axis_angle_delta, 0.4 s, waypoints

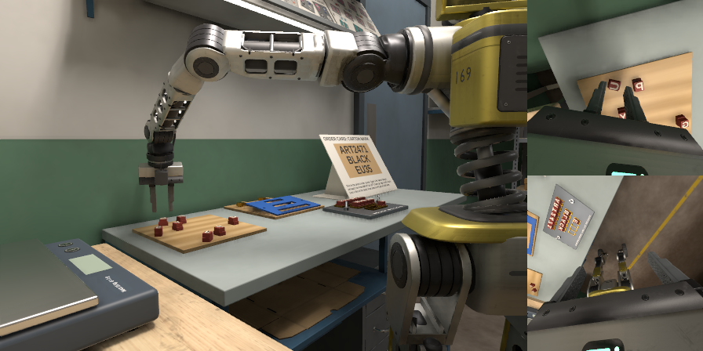R 382 -129 374, 0 0 -100, 0 -100 0, 110. L 261 705 62, 20 7 -98, 34 -94 0, 32. Base. Camera -623 392 227, 99 4 -9, 4 -100 -2

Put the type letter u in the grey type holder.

right position: 0.0 0.0 0.0
left position: 0.1 0.0 -2.8; rotation: -0.12 0.82 -0.57 0.1
base: 0.0 0.0 0.0
